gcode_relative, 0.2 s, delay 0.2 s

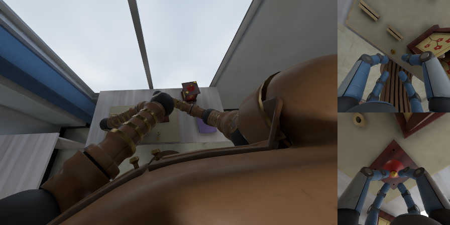R 584 -119 840, 0 0 -100, 97 -24 0, 40, tips 0 -30 179, 30 0 179, 0 30 178, -29 0 179. L 449 248 908, 0 0 -100, 91 -41 0, 58, tips 0 43 179, 34 0 179, 0 -34 179, -34 0 179. Camera 95 -24 1846, 41 -15 -90, -35 -94 0

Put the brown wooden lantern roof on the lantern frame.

T1 G91 G1 X0.3 Y0.7 Z-2.8 A0.0 B0.0 C0.0 S40.2
T2 G91 G1 X-0.5 Y0.0 Z-10.1 A0.0 B0.0 C0.0 S37.9
T2 M100 (thumb) 0.0 0.8 -2.9
T2 M100 (index) -9.0 0.0 -4.1
T2 M100 (middle) 0.0 9.0 -4.0
T2 M100 (ring) 8.6 0.0 -4.0
